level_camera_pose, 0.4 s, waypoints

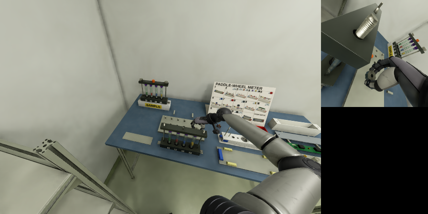R 231 551 435, 0 100 1, -83 -1 56, 23, tips 12 21 105, 20 56 105, 5 58 105, -8 34 49. Base. Head -24 40. Camera 1508, 0 64 77, 100 0 0
R558638359500600501417499556023t500500500i500500500m500500500r500500500 B500500500 E500500

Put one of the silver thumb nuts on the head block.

R557613350500600500432500574008t502514496i499494498m500494498r500501499
